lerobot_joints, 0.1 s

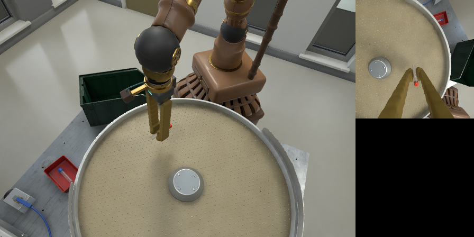R joints -43 24 92 0 64 22, 636 575 345, 0 0 -100, 35 -94 0, 11. Camera 755 967 990, -24 -53 -81, -94 35 6
{"j1.pos": -43.0, "j2.pos": 23.6, "j3.pos": 91.8, "j4.pos": 0.1, "j5.pos": 64.4, "j6.pos": 22.2, "grip.pos": 8}

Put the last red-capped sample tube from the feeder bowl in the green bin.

{"j1.pos": -42.7, "j2.pos": 23.5, "j3.pos": 92.0, "j4.pos": 0.0, "j5.pos": 64.5, "j6.pos": 22.0, "grip.pos": 6}
